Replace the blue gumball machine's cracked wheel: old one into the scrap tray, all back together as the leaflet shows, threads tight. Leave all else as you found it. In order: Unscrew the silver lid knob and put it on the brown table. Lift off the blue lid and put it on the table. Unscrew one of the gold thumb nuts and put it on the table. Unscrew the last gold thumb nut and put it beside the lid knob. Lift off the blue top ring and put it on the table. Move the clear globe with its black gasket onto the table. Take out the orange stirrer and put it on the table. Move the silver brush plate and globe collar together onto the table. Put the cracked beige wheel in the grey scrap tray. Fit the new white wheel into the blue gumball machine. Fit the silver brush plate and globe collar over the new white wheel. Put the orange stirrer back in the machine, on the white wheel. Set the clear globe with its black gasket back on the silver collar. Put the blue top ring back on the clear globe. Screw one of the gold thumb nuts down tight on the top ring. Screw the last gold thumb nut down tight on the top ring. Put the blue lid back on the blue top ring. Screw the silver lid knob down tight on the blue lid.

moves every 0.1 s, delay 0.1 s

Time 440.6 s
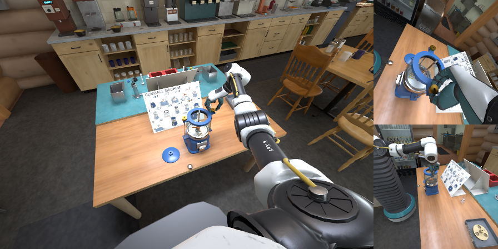C548 R539636399501600500400501507018t514531623i524565625m506563624r491540562l479539556e554588322 E475548

R499497498500527500500t503514496i498491498m500495498r500500497l500500498
R499498498500535500500t503512497i498493498m500496499l500500498
R499498498500543500500t503511497m500497499r499501498l500501498
R499498498500549500500r499501498l500501498
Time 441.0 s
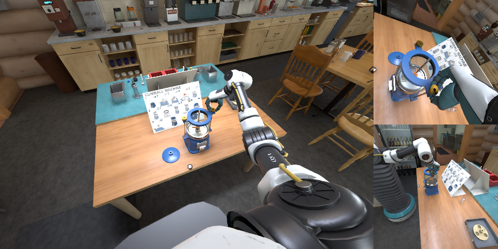C548 R539636399500600499410501544018t514530623i524564625m506563624r491540559l479540553e562599312 E475548

R499498498500552500500t503513497i499492498m500496499
R499498499500554500500t504516495i498491497m500494497r500501499l500501499
R499498499500557500500t504517495i498490497r500502499
R499498499500559500500
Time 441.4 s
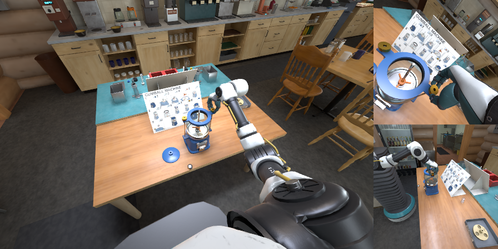C548 R539636399499600499457500591018t514531624i524565625m506564624r490541557l478541551e563610302 E475548

R499498499500561499500t503518494i499489497m499493498
R499498499499561499500
R499498500499562499500
R500499500499562499500
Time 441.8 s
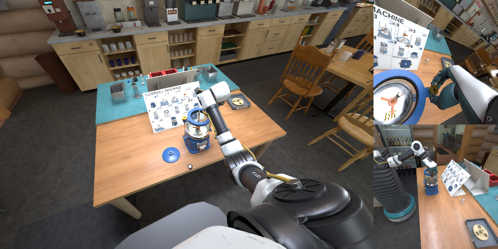C547 R539636399498600500535501594018t514531624i524564625m506563624r490542556l478542551e545615302 E475548

R500499499499561499500
R500498499499558499500t505520494m500495498
R500498499499550499500
R500498499498542499500
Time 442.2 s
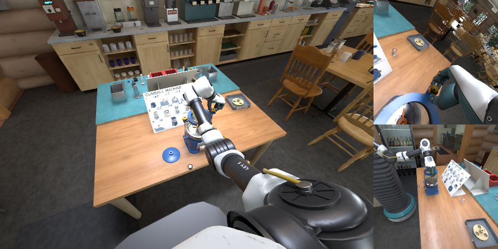C547 R539636399498600501592501540017t513530624i524563625m505562624r490542556l478542551e529606311 E475548

R500498499498538499500
R500498499499533500500
R500498499499526500500
R501498498499516500500
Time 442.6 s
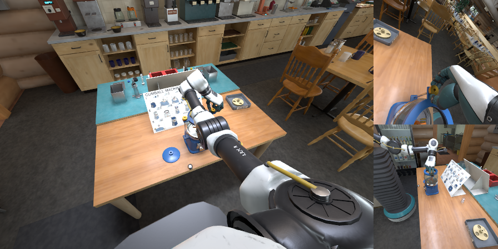C547 R539636400499600501599501488017t513530624i524563625m505562624r490542556l478542551e521589322 E475548

hold
R501498498500502500500
Rt508520494i497490497
hold
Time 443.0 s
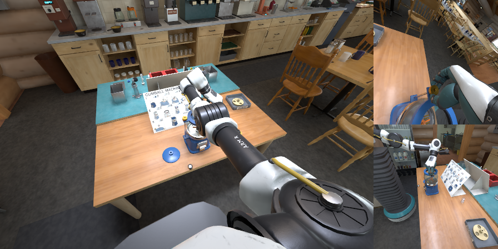C547 R539636400499600501597501474017t512530624i524563625m505563624r490542556l478542551e520580325 E475548

Rt505512497i499494498m500496499
R500498498499499500500t500502500i501499500m500499500
R500498498499495500500t499498500i501501500m500502500
R500498498499487500500t499497500i500504500m500504500
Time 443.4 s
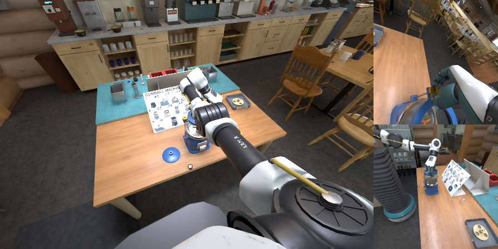C547 R539636400499600501597501474019t513530624i524564625m505563624r490542556l478542551e520580325 E475548

R500499498499480500500t501493500i500507500m500508500r500499501l500499501
R500499497499477500500t502493500m501508500r500497503l500499504
R499498497500477500500t503495500i500504500m501505501r500498506l500499503
R499497497500474500500t502498500l501498506
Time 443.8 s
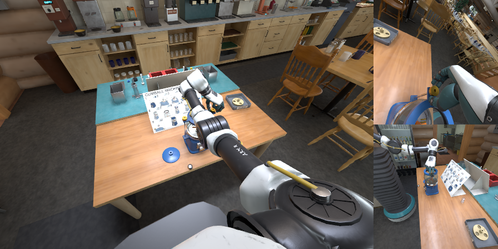C548 R539636399499600500600501496032t513523624i524570625m505570625r490541557l478541552e522592319 E475548

R499498498500464500500t501500500r500500503l500500503
R500499498500454500500r500500502l500500503
R500499498501446500500r500500502l500500502
R500498498501441500500r500500502l501499502
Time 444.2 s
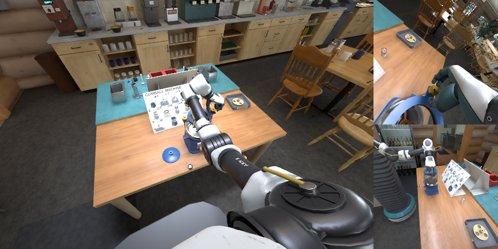C548 R539636399499600499591501541035t514521624i524571625m506572625r490540562l478540557e528606311 E475548

R500497499501440500500r500500502l501500501
R499498499500438500500r500500502l501500501
R499498500500438501500
R499498499500439501500
